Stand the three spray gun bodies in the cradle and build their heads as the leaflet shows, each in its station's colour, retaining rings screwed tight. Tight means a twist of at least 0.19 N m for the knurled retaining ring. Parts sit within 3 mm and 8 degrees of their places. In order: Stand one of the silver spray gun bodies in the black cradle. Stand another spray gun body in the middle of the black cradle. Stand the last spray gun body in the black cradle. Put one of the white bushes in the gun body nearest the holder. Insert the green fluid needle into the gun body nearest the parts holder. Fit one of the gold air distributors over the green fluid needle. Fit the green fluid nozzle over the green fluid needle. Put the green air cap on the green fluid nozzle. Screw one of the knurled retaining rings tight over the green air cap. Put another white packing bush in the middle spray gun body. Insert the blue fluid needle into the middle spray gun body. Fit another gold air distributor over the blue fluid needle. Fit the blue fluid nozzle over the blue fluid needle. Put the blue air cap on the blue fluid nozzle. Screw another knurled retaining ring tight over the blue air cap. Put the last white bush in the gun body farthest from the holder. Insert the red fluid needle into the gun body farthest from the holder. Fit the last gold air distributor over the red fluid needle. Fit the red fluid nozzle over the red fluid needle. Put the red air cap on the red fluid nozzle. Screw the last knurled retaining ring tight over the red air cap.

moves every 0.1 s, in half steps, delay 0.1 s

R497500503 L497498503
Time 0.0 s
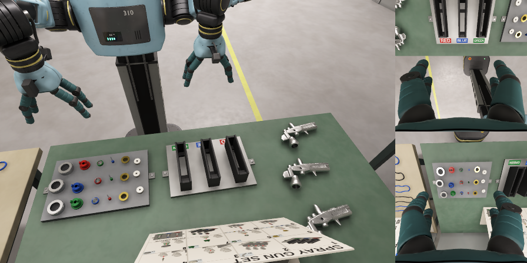C550 R416603351500600500599500516112t519434631i519566631m481566631r481434631e364561406 L510606391500600500401500484112t519566631i519434631m481434631r481566631e543564459

R497494503 L499492501
R497480503e504484499 L499478501e497482497
R499460501e504466499 L499462501e497464497
R498446504e504450499 L497446503e497448497
R498442504e504448499 L498444504e497446497
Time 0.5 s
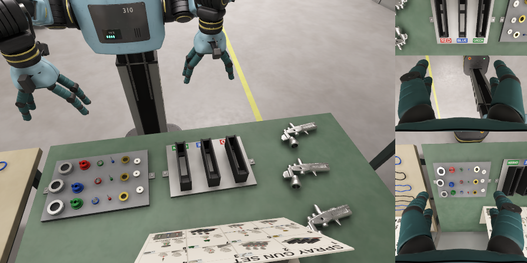C550 R416598351500600500599500515112t519434631i519566631m481566631r481434631e364559406 L510601391500600500401500484112t519566631i519434631m481434631r481566631e543561459

R498448504e503450497 L498448504e499448496
R499464501e503462497 L497464503e500460497
hold
L499494501
R497498503
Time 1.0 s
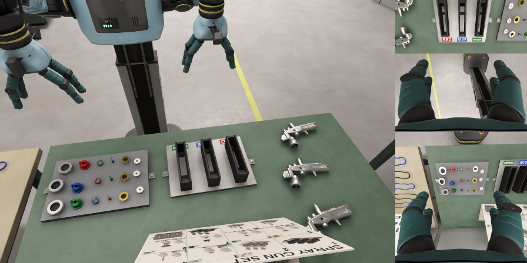C550 R416590351500600500599500515112t519434631i519566631m481566631r481434631e364549406 L510593391500600501401500484112t519566631i519434631m481434631r481566631e543552459

hold
hold
hold
B501502500
B505507500
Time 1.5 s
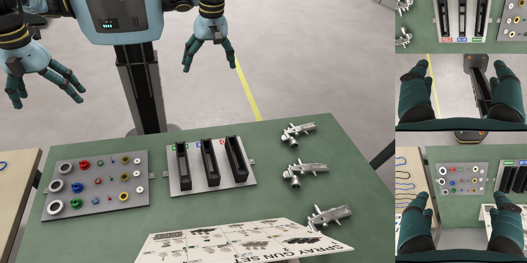C550 R416590351500600500599500515112t519434631i519566631m481566631r481434631e364549406 L510593391500600500401500484112t519566631i519434631m481434631r481566631e543552459

B512515500
B519523500
B525531501
B531538501
B535544500
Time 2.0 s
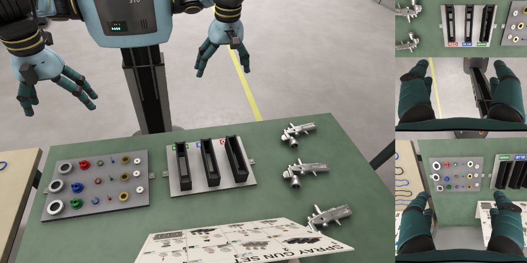C550 R428590344500600500599500516112t519434631i519566631m481566631r481434631e375549400 L522593384500600501401500484112t519566631i519434631m481434631r481566631e553552453

B539549500
B541552501
B543554501
B543554501
B543554501
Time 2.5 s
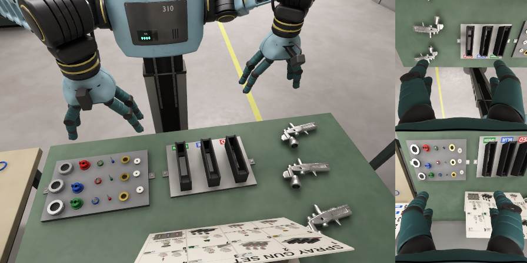C550 R458590327500600500599500516112t519434631i519566631m481566631r481434631e403549384 L552593367500600500401500484112t519566631i519434631m481434631r481566631e582552437

B541551501
B538548500
B534543500
B529537500
B524529500
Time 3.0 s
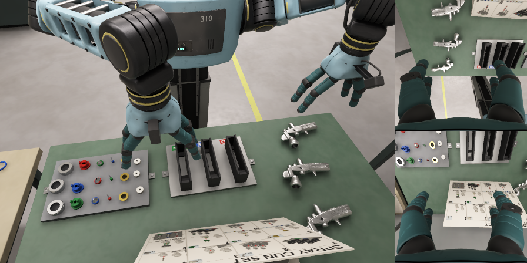C550 R487590311499600500599500516112t519434631i519566631m481566631r481434631e432549368 L581593352500600501401500484112t519566631i519434631m481434631r481566631e611551421

B518522500
B511514501
hold
hold
hold
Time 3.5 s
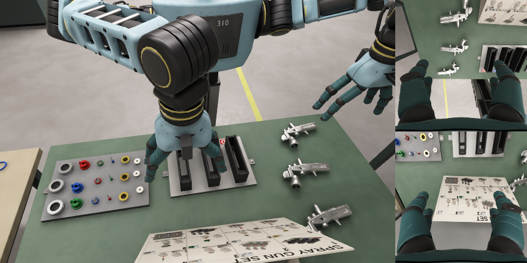C550 R496590306499600500599500516112t519434631i519566631m481566631r481434631e443548361 L590593347500600501401500484112t519566631i519434631m481434631r481566631e622551415

hold
hold
hold
hold
hold
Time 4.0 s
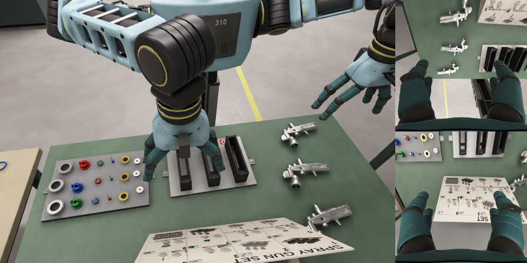C550 R496590306500600500599500516112t519434631i519566631m481566631r481434631e444549361 L590593347500600501401500484112t519566631i519434631m481434631r481566631e622552415

hold
hold
hold
hold
R507502507501496499500t500507500i500493500m500493500r500507500 L503508497500492500500t500493500i500507500m500507500r500493500
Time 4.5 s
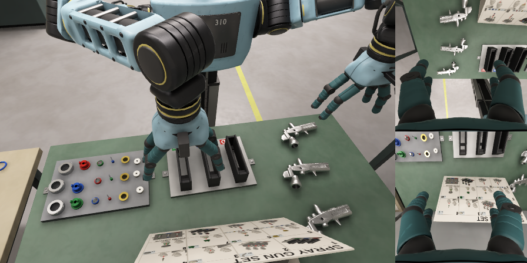C550 R495590306500600500599500516112t519434631i519566631m481566631r481434631e444549361 L589593347500600500401500484112t519566631i519434631m481434631r481566631e622552415

R517506517502494496500t500512500i500488500m500488500r500512500 L506520492499482501500t500488500i500512500m500512500r500488500
R534512529503488492500t500511500i500489500m500489500r500511500 L511542482499466501500t500488500i500512500m500512500r500488500
R550518538506482489500t500511499i500489499m500489499r500511499 L519560473497452500500t500489500i500511500m500511500r500489500
R567522548509476486500t500511500i500489500m500489500r500511500 L525576465496438501500t500489500i500511500m500511500r500489500
R579528556511472482500t500511500i500489500m500489500r500511500 L529584461496432501500t500489500i500511500m500511500r500489500
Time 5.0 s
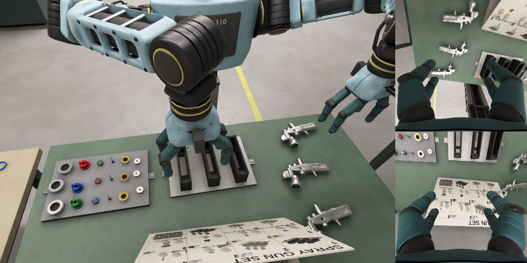C550 R502592311504600503597495524087t519449631i519552631m481552631r481448631e444549361 L592601343499600500407499463087t519551631i519448631m481448631r481552631e623553414

R587530562512470481500t500512500i500488500m500488500r500512500 L531588459494428503500t500489500i500511500m500511500r500489500
R590532565514468480500t500512500i500489500m500489500r500511500 L529590458496428501500t500489500i500511500m500511500r500489500e494520473
R590530565514468480500t500511500i500489500m500489500r500511500 L528590459496428501500t500496500i500511500m500511500r500489500
R590530565513468478500t500505500i500495500m500495500r500505500 L528590459494428503500t500495500i500504500m500504500r500496500e495532467
R590530565511468479500t500503500i500495500m500495500r500505500 L529590458494426503500t500496500i500505500m500505500r500495500e495540467
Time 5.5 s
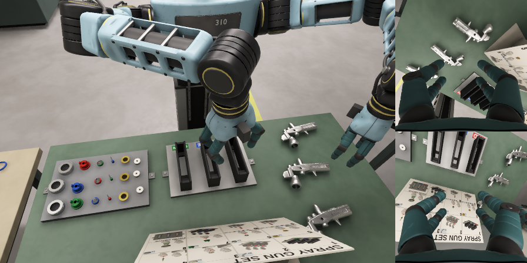C550 R522599324515598514587480544053t519467631i519536631m481536631r481464631e449554359 L599620333499600497439497421057t519537631i519464631m481464632r481537631e622558409

R590532565511468479500t500503499i500496499m500496499r500504499 L529590458494426503500t500495499i500506499m500506499r500494499
R591532563511468479500t500512497i500482496m500482496r500518496 L529590458496426501500t500486497i500522495m500522495r500478495
R591532563513468478500t500505499i500493499m500493499r500507499 L529590458494426500500t500499500i500501500m500501500r500499500
R591532563513468478500t500497501i500501501m500501501r500499501 L526594458494428500500t500503501
R588532563513468478500 L526598460493430501500e481554461
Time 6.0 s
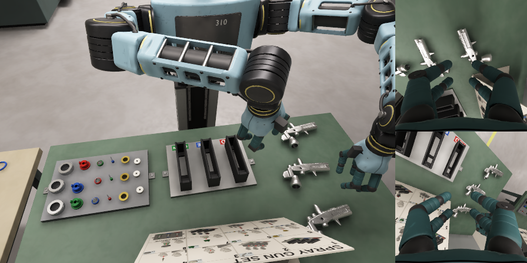C550 R543606337524593528570464561034t519475630i519524630m481524630r481476630e459560357 L606640324500600495490495401037t519528630i519475630m481475630r481526630e620566401

R580528557511472482500 L522598467493442501500
R568524549509476484500 L517592477496454501500t500501500
R550518538508482488500i500501500m500501500r500499500 L509572486497472500500
R532512527505488490500 L502550493
R515506516 L499526499
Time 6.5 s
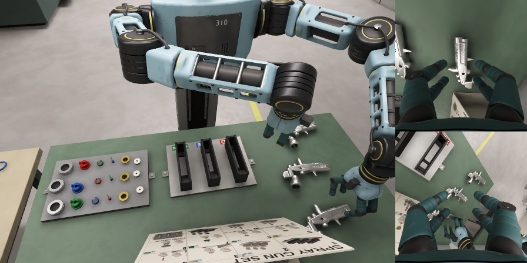C550 R559612348528587540553451569046t519469631i519531631m481531631r481469631e472568358 L610660317501600493526493404049t519533631i519467631m481467631r481533631e616577393

hold
L497500503
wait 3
R497498503
hold
hold
R497498503500498500500
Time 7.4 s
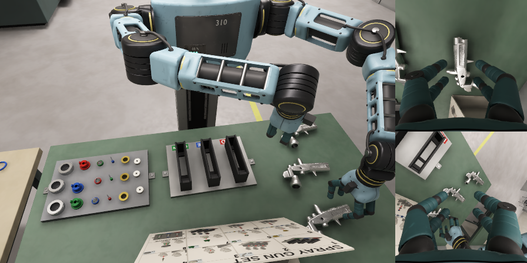C550 R560612349529587541551450570046t519469631i519531631m481531631r481469631e474569358 L610662317502600492527492404049t519533631i519467631m481467631r481533631e615578393

hold
L496496504
R497500503
hold
hold
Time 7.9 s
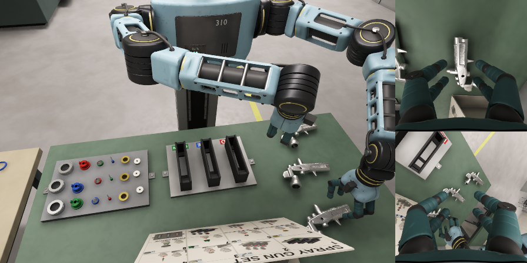C550 R560612349529587541551450570046t519469631i519531631m481531631r481469631e474569359 L610662317502600492527492404049t519533631i519467631m481467631r481533631e615578393

hold
L497506503
L497518503
L496540501
L497558500499498499500
L497568500
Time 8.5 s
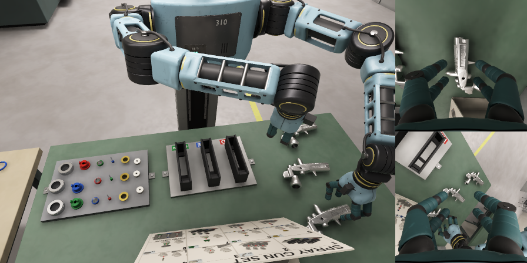C550 R560612349529587541551450570046t519469631i519531631m481531631r481469631e474569359 L610666317501600492527492404049t519533631i519467631m481467631r481533631e615580392

L499566499
L496552498
L497534500
L497516500
L500506503
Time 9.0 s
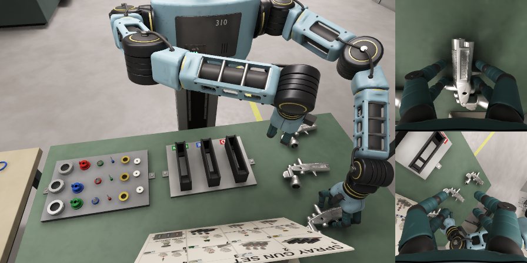C550 R560612349529587541551450570046t519469631i519531631m481531631r481469631e474569359 L609679316502600492528492404049t519533631i519467631m481467631r481533631e611587389

hold
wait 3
Lt500495500i500505500m500505500r500495500
hold
Lt500495500i500505500m500505500r500495500
Lt500495500i500505500m500506500r500494500
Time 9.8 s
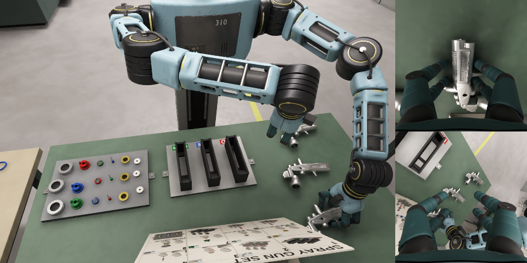C550 R560612349529587541551450570046t519469631i519531631m481531631r481469631e475569359 L610679316502600492528492404044t519530631i519470631m481470631r481530631e611588389

Lt500494500i500505500m500506500r500494500
Lt500499500i500506500m500506500r500494500
Li500506500m500506500r500499500
L497498503i500506500m500501500
Lt500492498i500510497m500511497r500489497
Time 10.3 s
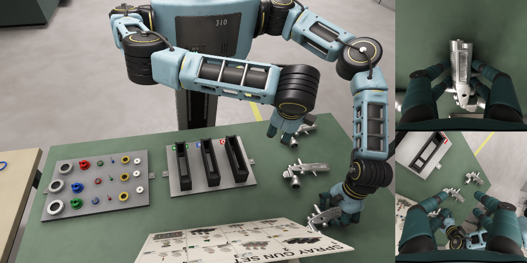C550 R560612349529587541551450570046t519469631i519531631m481531631r481469631e475569359 L610679316502600492528491404034t519526631i519475632m481476632r481525632e611588389

Lt500479493i500527488m500528488r500470488
Lt500469486i500541475m500542475r500456475
Lt500468484i500545471m500545470r500454470
L497496503r500455471
L497484503t500470485
L497470503
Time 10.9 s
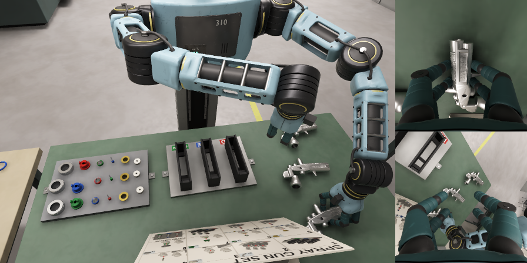C550 R560612349529587541551450570046t519469631i519531631m481531631r481469631e474569359 L610679316502600492528492404028t519523630i519478631m481478631r481523631e611588389

L496440504497502500500
L492414512493504504500
L483398529481512506500
L473400551470520511500
L461420567459526515500
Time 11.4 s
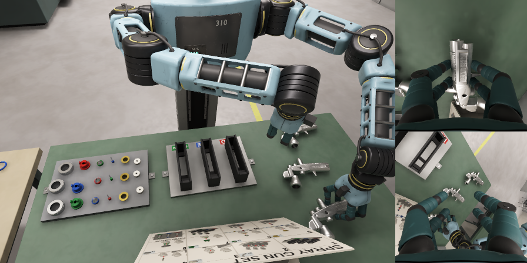C550 R560612349529587541551450570046t519469631i519531631m481531631r481469631e474569359 L609667318501599488525488404028t519522630i519478631m481478631r481523631e617580394

L456440574455530519500
L453454577452532519500
L453460577452534519500
L453462577452532519500
L453464577452532519500
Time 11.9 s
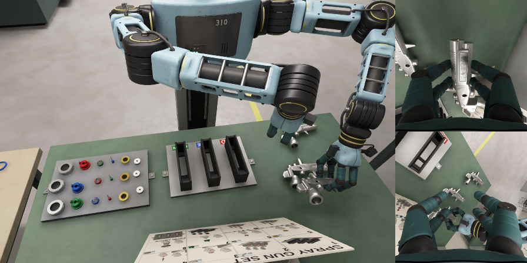C550 R561612349529587541551450570046t519469631i519531631m481531631r481469631e474569359 L601654332485589458508458409028t519522630i519478631m481478631r481523631e632578423

L455464575451532517500
L455466575451534517500
L453466574451532517500
L456468571454530517500e479518599
L466472558461524513500
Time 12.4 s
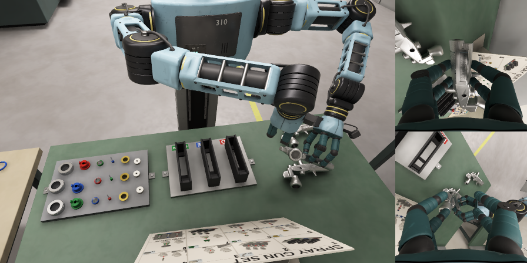C550 R560612349529587541551450570046t519469631i519531631m481531631r481469631e474569359 L591646347462567436494429430028t519522630i519478631m481478631r481523631e633586452

L475478541471518510500
L485486522
L491492511493504504500
L496496504
hold
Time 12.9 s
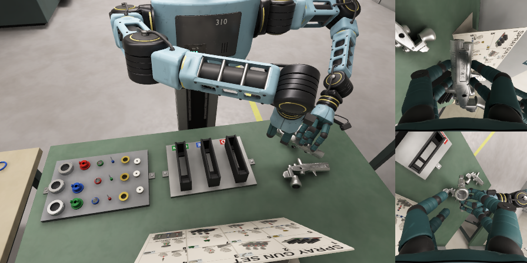C550 R560612349529587541551450570046t519469631i519531631m481531631r481469631e475569359 L585642355450550430492416446028t519522630i519478631m481478631r481522631e630589464

hold
hold
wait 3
R494498505
hold
hold
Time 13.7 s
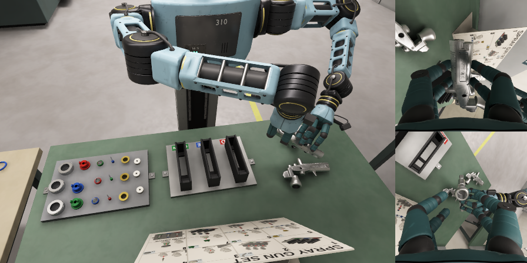C550 R560612349529587541551450570046t519469631i519531631m481531631r481469631e474569359 L585642355450550430492416446028t519522630i519478631m481478631r481522631e630589464

hold
hold
R501506507t500504499i500494499m500494499r500506499
R505518514497500500500t500514497i500479494m500479494r500521494
R513538523496500501500t500505499i500492498m500492498r500508498
R517552531t500516496i500477492m500477492r500523492
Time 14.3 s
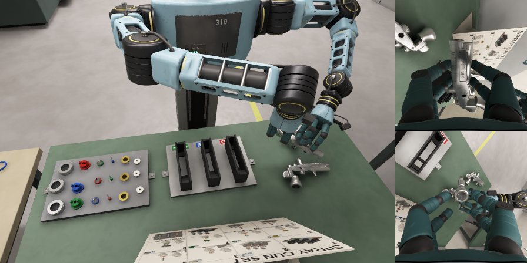C550 R561614351529587540551451571028t519477630i519520629m481520629r481480629e474569358 L585642355450550430492416446028t519522630i519478631m481478631r481522631e630589464

R515550529t500495502i500509503m500509503r500491503
R510538523499500501500
R505520514i500515504m500515504r500485504
hold
hold
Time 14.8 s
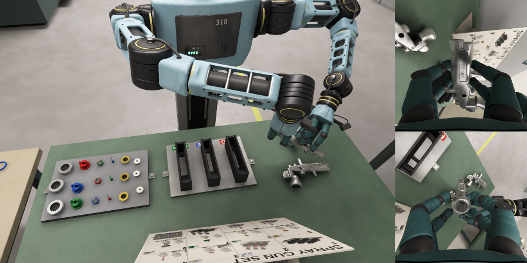C550 R564623355527588539551452571036t519474631i519525631m481525631r481475631e476573359 L586642355450550430492416446028t519522630i519478631m481478631r481522631e630589464

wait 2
R497500503t500506500i500495500m500495500r500505500
R497502503
Rt500506500 Lt500471486i500544471
Rt500506500i500495500m500495500r500505500
Rt500506500i500495500m500495500r500505500
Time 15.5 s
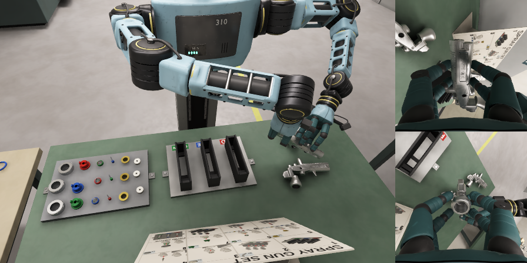C550 R564623355527588539551452571027t519479631i519522631m481522631r481478631e476573359 L585642355450550430492416446028t519522630i519478631m481478631r481522631e630589464

Rt500506500
Rt500506500i500495500m500495500r500505500
Rt500506500i500495500m500501500r500502500
Rt500500499r500499500
Rt500499499i500495500r500499500
Ri500495500m500499500
Ri500495500
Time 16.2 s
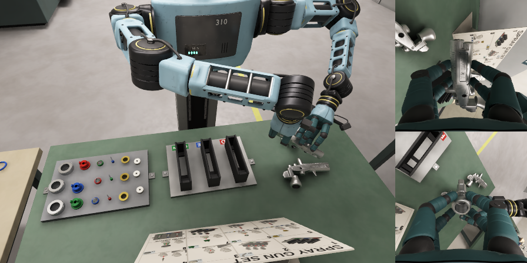C550 R564623355527588539551452571013t519485631i519514631m481520631r481481631e476573359 L585642355449550430492416446028t519522630i519478631m481478631r481522631e630589464

Ri500494500
Ri500494500 L497498503t500477491i500536481m500537480r500464481
Ri500493499 Lt500492498i500513496m500514496r500487496
Rm500499500 Lt500501500i500499500m500499500r500501500
Rt500512495i500481490m500481493r500520492 Lt500503500i500497500m500497500r500503500
Rt500523488i500467477m500465481r500537480 Lt500505500i500496500m500496500r500505500
Rt500525486i500464472m500462476r500542474 Lt500510500i500491499m500491499r500510499
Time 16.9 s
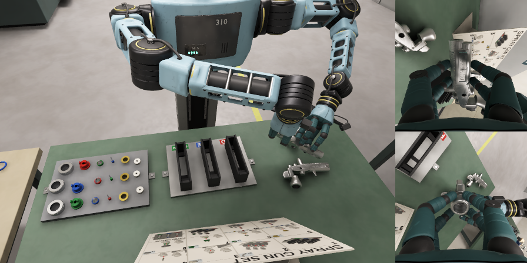C550 R564623355527588539551452571006t519487630i519508632m481517631r481480631e476573359 L586643355450550430492416446033t519524630i519474631m481475632r481524631e630589464

Rt499516491i500472480m500469482r500535481 Lt500507500i500491499m500491499r500508500
Rt499515491i500469476m500466478r500539477 Lt500505500i500493499m500495499r500505500
Rt499517489i500466472m500463474r500542473 Lt500501501i500497500
Rt499520487i500463468m500460470r500545468 Li500501500
hold
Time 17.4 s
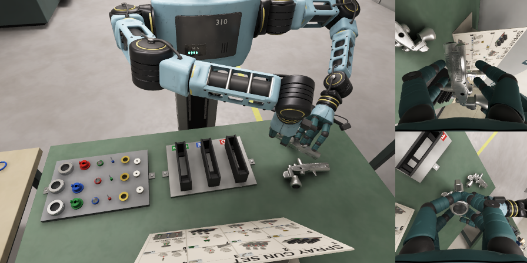C550 R564624355527588539551453571000t520494627i519504629m481515630r481480631e476573359 L586642355449550430492416446052t519533630i519464631m481467631r481533631e630589464

Rr500545469 L502492509
Rt499519488 L509486519
L525476534503498497500
R496496504500498497500 L539472540509496495500
R487498501497490497500 L547482528519492491500
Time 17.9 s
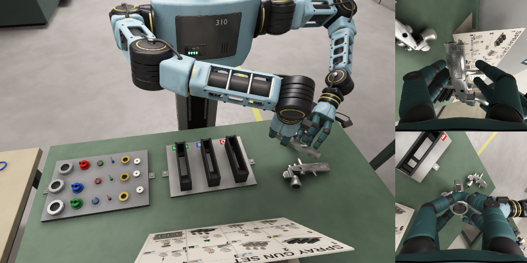C550 R564624355527588539551452571000t520495627i519504629m481514630r481481631e476573359 L588641358450550430492416446050t519533631i519466631m481467631r481533631e628589469

R475500499496478496500 L545498508529488487500
R455502492492460491500t499517490i500466472m500463474r500543472 L539512492535484485500
R438504488489446488500t499512494i500472480m500470482r500536480 L531518486538484485500
R423504486487432488500i500473481m500471482r500535481 L522518491538482482500
R414504488484424488500t499514492i500469477m500467479r500539477 L516518497538482482500
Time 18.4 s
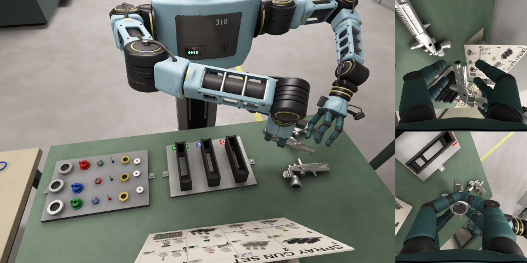C550 R558624354523589540534454582000t520494627i519504629m481514630r481480631e473574357 L597641360460568438491430429050t519533631i519466631m481467631r481533631e629584468

R411504488482418486500t499517490i500466473m500464475r500542473 L513518502538482482500
R410506489484416485500t499520487i500464468m500461470r500545468 L511520503538482482500
R410506486485416486500 L511520503538482482500
R410506486484416488500r500545469 L511522501539480481500
R410506486484418488500m500461471 L517526498547478477500
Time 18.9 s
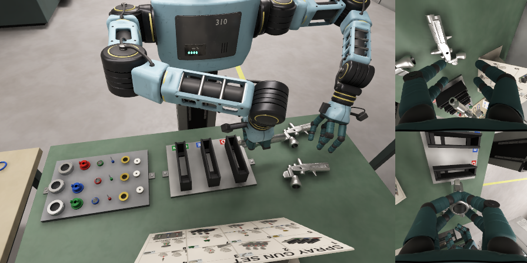C550 R540626351508592538477464591000t520495627i519504629m481514630r481481631e462574354 L601646360477587456494454411050t519533631i519466631m481467631r481533631e632583457

R409506488482418486500 L521534497552476475500
R407506486484418485500 L523550496549478477500
R407504486485416486500 L517566495539482481500
R409504488484416488500e429490504 L509564498525488489500
R410504489484416488500 L503548500
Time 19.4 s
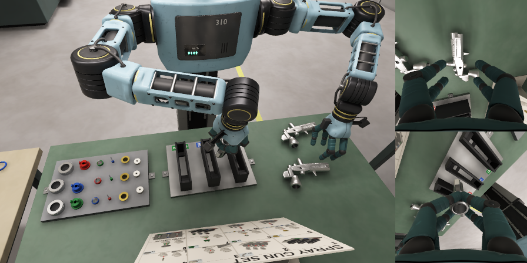C550 R520628347498596527425480563000t520495626i519504629m481513630r481481631e447574353 L607656360496599487505487401050t519533631i519466631m481467631r481533631e634584437

R408506491484418488500 L501524504
R408506491484418488500 L498508504500500497500
R413504489485422486500
R420504488488428489500 L497500503
R435504491491444492500
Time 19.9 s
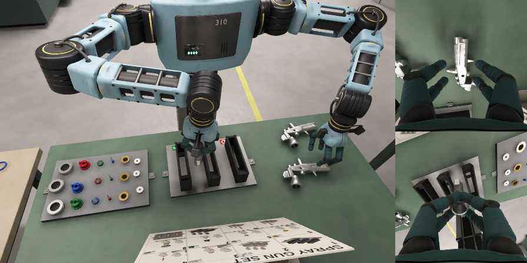C550 R501630344495599511400494508000t520495626i519504629m481513630r481481631e429573356 L607662360500600492507492401050t519533631i519466631m481467631r481533631e634585433

R455502495493460495500
R475500499497478497500
R490498501499490499500
Rt498515491i500469476m500467478r500539476
Rt498511494i500473481m500472483r500534481 L499498501
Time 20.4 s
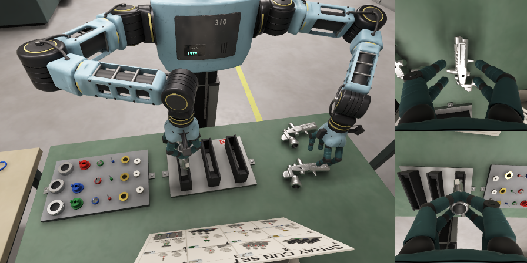C550 R492631342497600505402498479000t520495626i519504629m481513630r481481631e419575360 L607662360500600492507492401050t519533631i519466631m481467631r481533631e634585433

hold
Rt499512494
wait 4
R500496503
hold
hold
R497496503
hold
hold
R499496501503508500500
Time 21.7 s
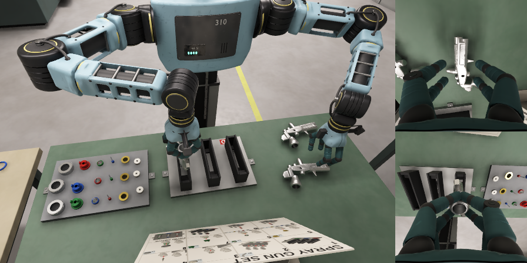C550 R492631342497600504402498479000t520494627i519504629m481514630r481481631e419575360 L607662360500600492507492401050t519533631i519466631m481467631r481533631e634585433

R497496500506518500500
R497496500507524502500
R497496500507524502500
R497496503506516500500
hold
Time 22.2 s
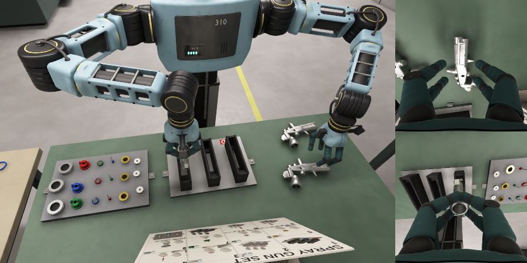C550 R492631342497600508400498491000t520494627i519504629m481514630r481481631e420575360 L607662360500600492507492401050t519533631i519466631m481467631r481533631e634585433

R497496503
hold
hold
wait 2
R499504501501500499500 L499506501
R497514500 L499518501
